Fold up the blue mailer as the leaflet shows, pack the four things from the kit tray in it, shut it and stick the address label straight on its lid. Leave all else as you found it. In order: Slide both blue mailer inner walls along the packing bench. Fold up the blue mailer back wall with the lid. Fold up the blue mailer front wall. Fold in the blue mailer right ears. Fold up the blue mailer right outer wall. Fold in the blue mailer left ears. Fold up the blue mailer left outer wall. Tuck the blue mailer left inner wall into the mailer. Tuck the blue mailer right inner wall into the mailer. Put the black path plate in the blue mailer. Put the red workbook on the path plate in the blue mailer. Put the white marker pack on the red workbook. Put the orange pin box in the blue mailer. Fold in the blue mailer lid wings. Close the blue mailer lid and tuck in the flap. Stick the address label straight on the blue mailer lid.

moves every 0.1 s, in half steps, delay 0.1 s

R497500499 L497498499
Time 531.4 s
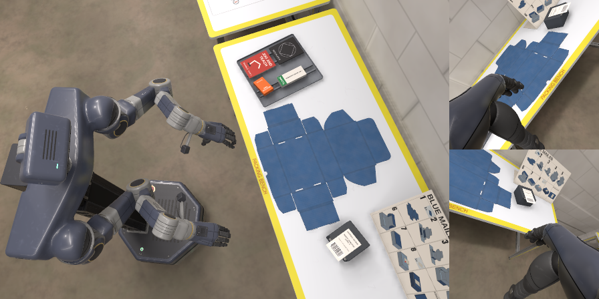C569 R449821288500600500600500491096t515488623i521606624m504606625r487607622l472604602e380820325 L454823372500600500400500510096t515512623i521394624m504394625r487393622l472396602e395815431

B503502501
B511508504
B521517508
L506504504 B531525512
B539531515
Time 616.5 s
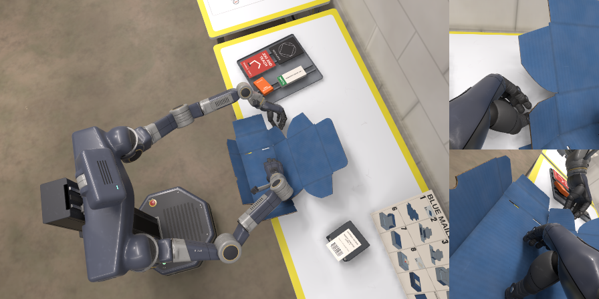C569 R506883355501600501479499598087t515495624i521598625m504597625r487599622l472599605e462839274 L515875408517571432403500475004t514462624i521443626m504443625r488443622l463442609e404856420

Rt500499500m500503502 L460496486t504503501
Rm500504501 L487498495t503503501
Rm500505501 Lt500503500
R498520496m500506501 Lt497502500
Rm499506501 Lt495500499
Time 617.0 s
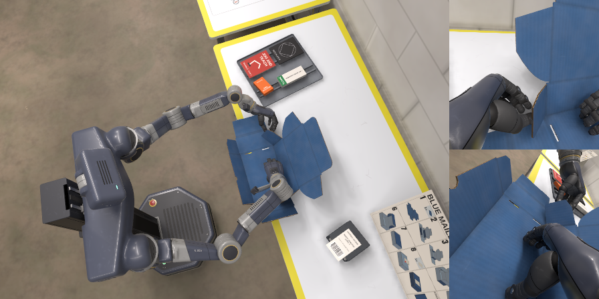C569 R506883355501600501479499598088t515495624i521598625m504598625r487599622l472599605e462840274 L508875405517571432403500476007t518465625i521443626m504443625r488443622l463442609e399860420

Rm498506501 Lt494498499
Lt496497499
Rm497507501 Lt499497499
L501500502t504498500
Rm497507500 L502502504t508500501
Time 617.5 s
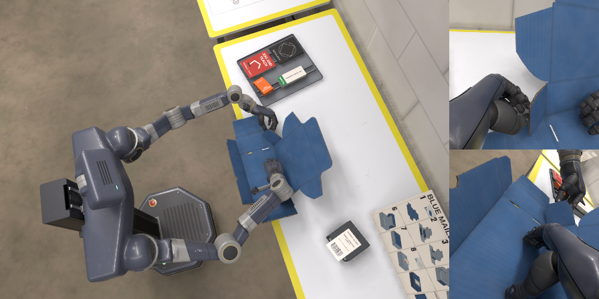C569 R506883355501600501479499598088t515495624i521598625m504598625r487599622l472599605e462839274 L508874406517571432403500476003t511461623i521443626m504443625r488443622l463442609e400860420

Lt511502502
Rm498507500 Lt511504502
Rt500500501m499506501 Lt506505501
Rm499505501 Lt499504500
Rm500504502 Lt491503499
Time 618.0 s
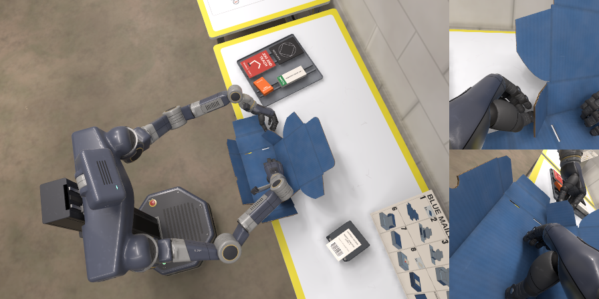C569 R506883355501600501479499598088t515495624i521598625m504598624r487599622l472599605e462839274 L508875406517571432403500476006t523464625i521443626m504443625r488443622l463442609e400859420

Rm500503502 L497500499t484501498
Rt499500499 L475500486t483498497
Rt499501499 L447500470t488496497
L453500450t499495500
Rm499501500 L479500430t510498502
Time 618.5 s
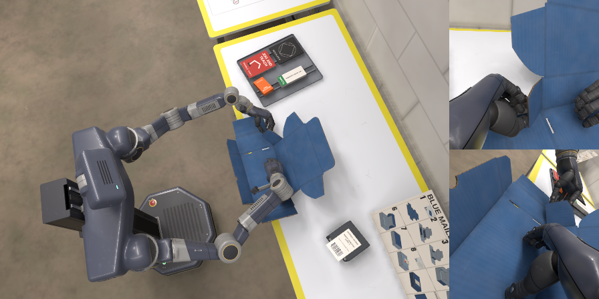C569 R506883355501600501479499598087t515495624i521598625m504597625r487599622l472599605e462839274 L501875402518571432403500475005t502463622i521442626m504443625r488443622l463442609e393866419

Rt500499500m499503501 L499502420t511501502i500502499e500514487
Rm499504501 L507502419t508502501i500502498
Rt501499501 L507500445
Rm499503502 L502498481i500499500
Rt502500500m499502502 L484500535i500497502
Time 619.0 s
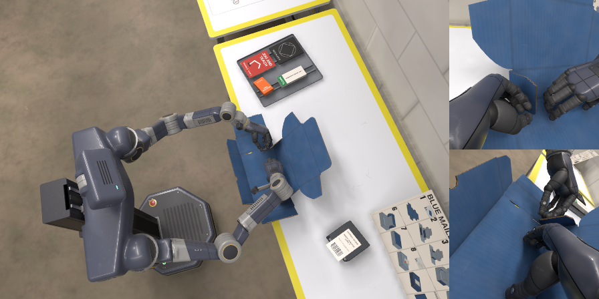C569 R506883355501600501479499598088t515495625i521598625m504598624r487599622l472599605e462839275 L500875384517571432403500476004t514463624i521445624m504443625r488443622l463442609e393868416

Rm499501502 L460500578i499497502
Rt502500499 L440500590
Rt502503499 L425500584e444510514
R497518495 L411500564i501501500e436516505
Rt498499500m500503501 L400502542t501500500e430526490
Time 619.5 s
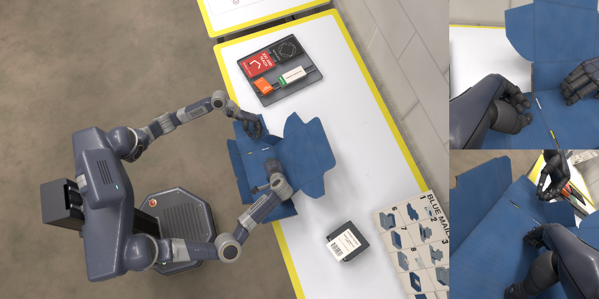C569 R506883355501600501479499598087t516496624i521598625m504597625r487599622l472599605e462839275 L488875402518571432403500475005t514463624i520442626m504443625r488443622l463442609e383871419

Rm500504501 L393506517e428536471
Rt496497501m500505501 L389514497e430542452
Rt497497500m500504502 L393518477e436544433
Rm500503502 L401518462e447542419
Rt500501500 L453508445
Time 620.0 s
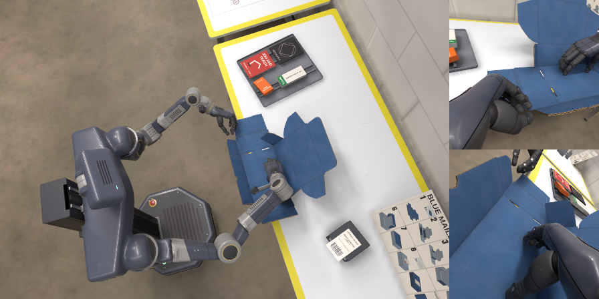C569 R506883355501600501479499598089t513494625i521598625m504598625r487599622l472599605e462839274 L459877406518571432403501475005t515463624i521443626m504443625r488443622l463442609e363881407

Rt502502500 L516496432
R498518496492500502500 L567488456
Rt502501500 L597482493i500500499
Rt502501500m499503502 L603486496
Rt501500500 L598492476e563466547
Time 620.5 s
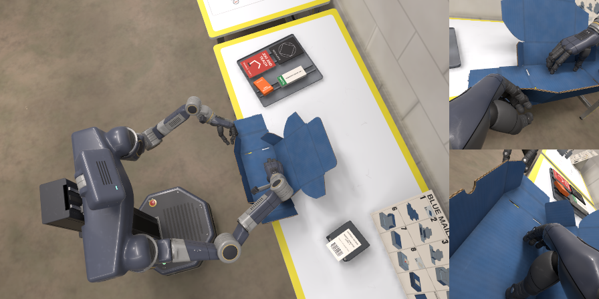C569 R506883355501600501479499598088t515495624i521598625m504598625r487599622l472599605e462839275 L465876395517571432403500476004t515463624i521444625m504443625r488443622l463442609e367881407

Rm498504502 L577496440i499497500e552480519
Rm498505501 L552498412i499495502e539496494
Rm497506501 L526500431i500494502
Rm497507500 L507500470t501501501i501498501
Lt501502501i501502500
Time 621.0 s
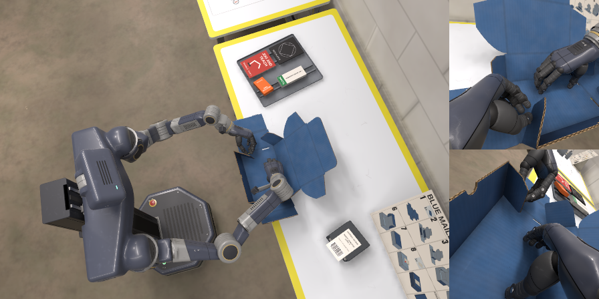C569 R506883355501600501479499598088t515495624i521598625m504598625r487599622l472599605e462839275 L483875380517571432403500476006t514462624i520440626m504443625r488443622l463442609e380877412

Rm498507500 Lt502503501
Rm499507500 Lt502503501i500503499
Rm500506501
Rt499500500m500505501
R497518499m500503502 Lt499500500
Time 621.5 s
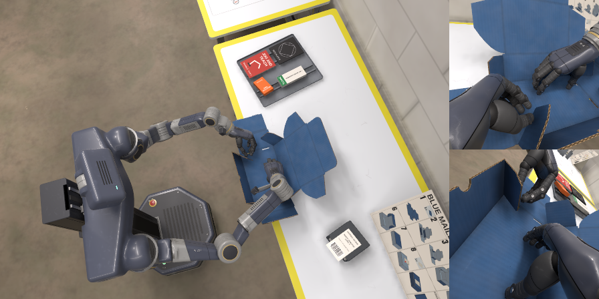C569 R506883355501600501479499598089t515495624i521598625m504599625r487599622l472599605e462839275 L483875380517571432403500476007t516465625i521443625m504443625r488443622l463442609e380877412

Rm500502502 L500500518t499498499
Rt498501500m500501502 L499500565t498497498
Rt499501500 L492498602t498497498
Rt500501500m499502502 L477490607t499499500
Rt501500500 L459480598t500501501e477482529
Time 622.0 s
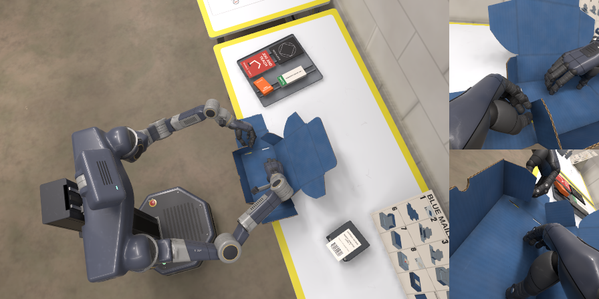C569 R506883355501600501479499598088t514495624i521598625m505598625r487599622l472599605e462839275 L482874392517571431403500476003t514462623i521443625m504443625r488443622l463442609e379875414

Rm498503502 L439472584503502496500t501502501e462488523
Rm498504501 L427480565509506487500
Rm497506501 L434504537520514472500
Rm498507500 L445526516527520460500
Rm498508500 L453536508530522456500
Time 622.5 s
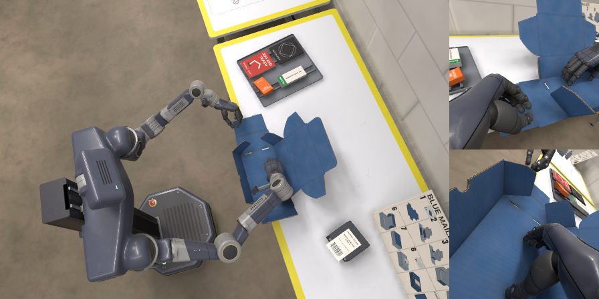C569 R506883355501600501479499598087t515495624i521598625m504597625r487599622l472599605e462839275 L466871413522574436403513481005t515463624i521443625m504443625r488443622l463442609e368876415

Rm499509500 L453540505530524456500
Rm500508500 L453540505530524456500
Rt500499500m500507501 L454540507532522455500
Rt501499500m500505501 L456540506532522457500
Rt501498500m500504502 L455540504531522458500
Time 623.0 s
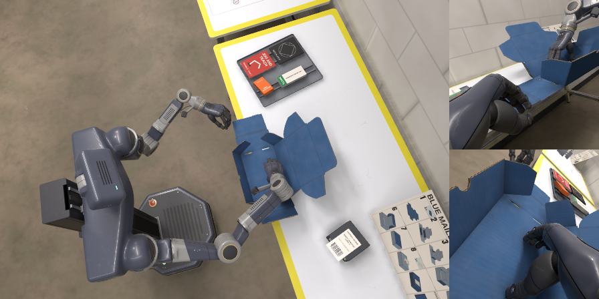C569 R506883355501600501479499598088t515495624i521598625m504599625r487599622l472599605e462839275 L454881416544576451417555511005t515463624i521443625m504443625r488443622l463442609e360886397

Rm500503502 L454542507530522456500
Rt500499500m499502502 L461536506526520463500
Rt499501500 L479518503515512481500
L496504500504504496500
Rm498503502
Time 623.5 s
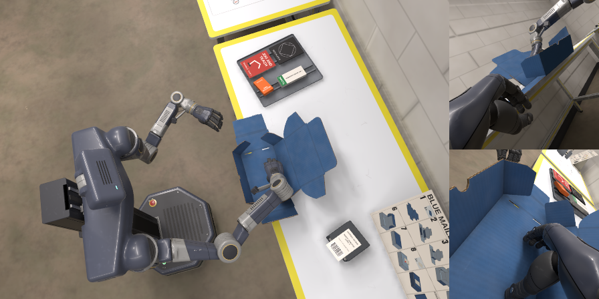C569 R506883355501600501479499598089t515494624i521598625m504598625r487599622l472599605e462839275 L444890418561568460444573538005t515463624i521443625m504443625r488443622l463442609e359888390

Rm498504501
Rm498505501
hold
Rm499506501
Rm499506501 L500502500
Le494500505
Rm499507501
hold
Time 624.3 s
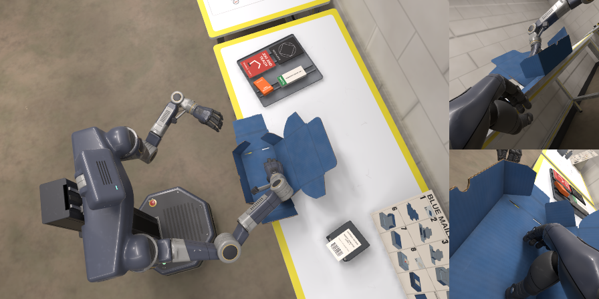C569 R506883355501600501479499598088t515495624i521598625m504598625r487599622l472599605e462839275 L444890417561568459444573538005t515463624i521443625m504443625r488443622l463442609e358888390

Lt500497500i500496500m500495500r500495500l494495500
Li499493500m501493499r501492499l490488500
Rm500506501 Lt500498500i499489502m501491500r501488502l490488500
Li499485503m500485504r501485503l491487498
Li500485502m500485504r500485502l492486497
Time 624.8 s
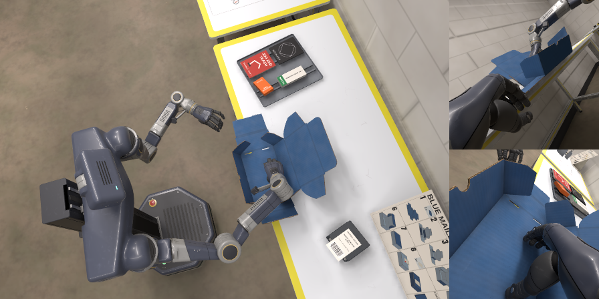C569 R506883355501600501479499598088t515495624i521598625m504598625r487599622l472599605e462839275 L444890417561568459444573538010t515461624i520436626m504436625r488434622l455432609e358888391

Rm499506501 Li501484501m500485503r499485501l493486496
Li501484500m500484502r499485500l494486495
Rm498506501 Li501484499m500484501r499485499l495486494
Li501484498m500484500r499485498l497487494
Li501485496m500484498r499485497l500490496
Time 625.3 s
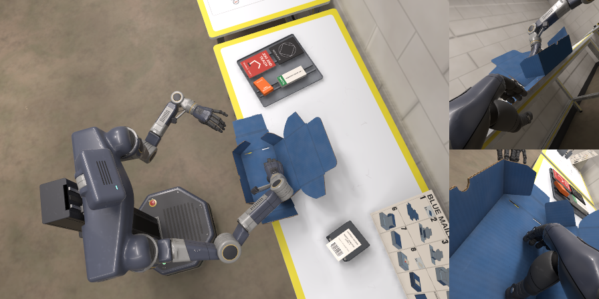C569 R506883355501600501479499598088t515495624i521598625m504598625r487599622l472599605e462839275 L444890417561568459444573538036t515461624i521410628m504410630r488409624l443410602e358888391

Rm498505501 Li501487496m500484497r499485496l502493498
Li501493498m500484496r499485495l503495499
Li501493498m500484495r499485494l503496499
Li500494497m500484494r499487494l504496499
L502520499i500493497m500485493r499490496l504496499
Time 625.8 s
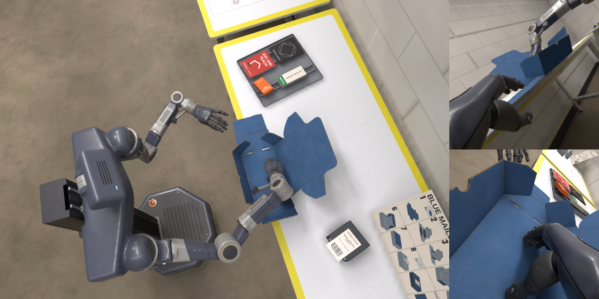C569 R506883355501600501479499598088t515495624i521598625m504598625r487599622l472599605e462839275 L444890417561568459444573538058t515461624i523392624m504384626r486385617l445397598e358888391

Rm499505501 L503546501m500488494r500494497l504497500
L503558501i501494497r500495498l505497500
L503560501i501494497r500496498l505497499
Rm500505501 L513554505i500494497l504496498
L529544508l505496499
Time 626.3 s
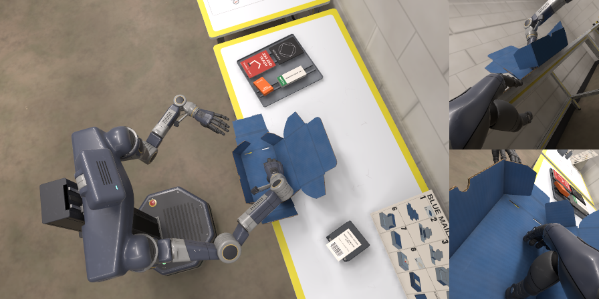C569 R506883355501600501479499598088t515495624i521598625m504598625r487599622l472599605e462839275 L445903418561568459444573538070t515461624i523385620m504367618r485372612l454391597e359888390

L541526511i500494496l505498500
L549506514i501494496l505498499
Rm499504501 L537476511t500499500i501494496l506498499
L513446505501500502500t501498499e497492517
Rm498504501 L505430506502502504500i500494496l505497497
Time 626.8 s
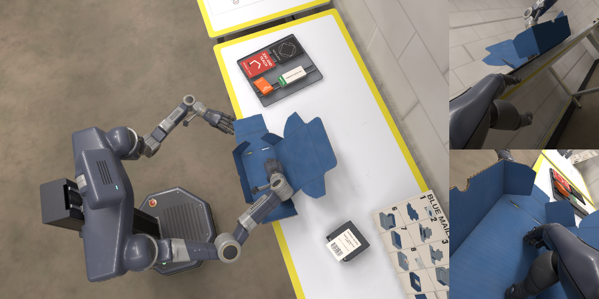C569 R506883355501600501479499598088t515495624i521598625m504598625r487599622l472599605e462839275 L455906420561568459444573538073t515461624i523379617m504367618r485371611l464387596e362886397

L504426509502504504500i500494496l503497497
L508428503503506505500i500494496m499499499l500499499
Rt501500500m498503502 L513428496506510508500t500499499i500497498m499498498l497501501
L518432487507512510500m499497498
Rt501501500m499503502 L522434478507512510500i500495496m500499500e511474546
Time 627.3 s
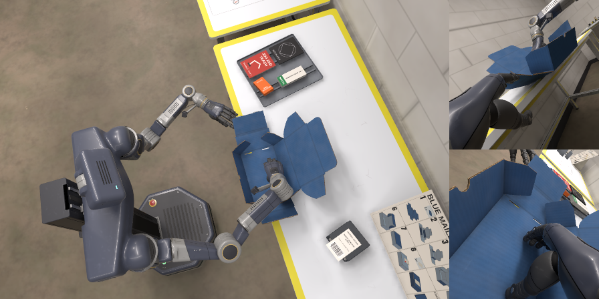C569 R506883355501600501479499598088t515495624i521598625m504598625r487599622l472599605e462839275 L458884421554573458442568545073t516458623i524374613m503366617r485371611l465385594e364881408

L528438471510514511500t500499499m501501501l499500500
Rm500505501 L532442466512516512500t500498499i501495496
Rm500506501 L540448463512518512500i501495496
Rt500499500m500507501 L544454463512520512500t501498499i502495496
L548462461512524510500i502495496
